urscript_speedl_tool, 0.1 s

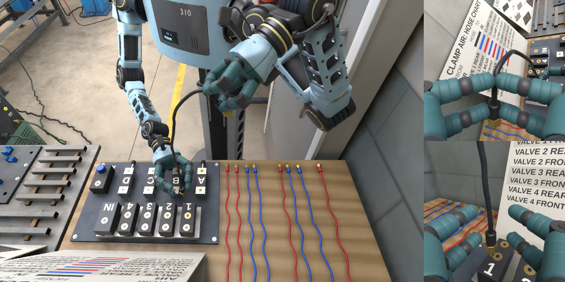R -122 582 331, 42 3 -90, -91 0 -42, 32, tips 19 -26 130, 19 23 130, -19 23 129, -19 -23 129. L -22 274 309, -74 52 -44, -19 47 86, 0, tips 18 8 108, 19 -7 108, -19 -11 108, -19 12 108. Base. Camera 1591, -4 77 64, 100 6 0

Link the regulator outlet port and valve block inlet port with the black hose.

speedl(in_tool([0.000, 0.000, 0.000, 0.00, 0.00, 0.00]), a=5) # right
rq_move(149) # right
set_thumb([0.000, 0.000, 0.000]) # right
set_index([0.000, 0.000, 0.000]) # right
set_middle([0.000, 0.000, 0.000]) # right
set_ring([0.000, 0.000, 0.000]) # right
speedl(in_tool([0.000, 0.001, -0.003, 0.00, 0.00, 0.00]), a=5) # left
rq_move(255) # left
set_thumb([0.000, 0.000, 0.000]) # left
set_index([0.000, 0.000, 0.000]) # left
set_middle([0.000, 0.000, 0.000]) # left
set_ring([0.000, 0.000, 0.000]) # left
set_base([0.000, 0.000, 0.00])
